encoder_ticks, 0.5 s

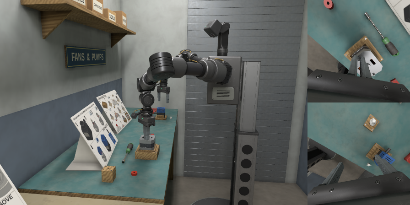R joints 114 51 -127 109 -68 8 94, 483 -392 986, 0 0 -100, 78 -62 1, 94. L joints 103 50 -124 117 -64 -3 -165, 444 353 919, 0 0 -100, 66 -75 0, 9. Torso joints 778. Base. Camera 144 1563 1344, 21 -96 -19, -98 -21 0
3344,2624,605,3289,1270,2140,3114,94,3220,2613,634,3376,1316,2012,170,9,778,0,0,2048

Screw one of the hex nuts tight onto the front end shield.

3344,2624,605,3289,1270,2140,3114,94,3219,2613,634,3376,1316,2011,176,24,778,0,0,2048
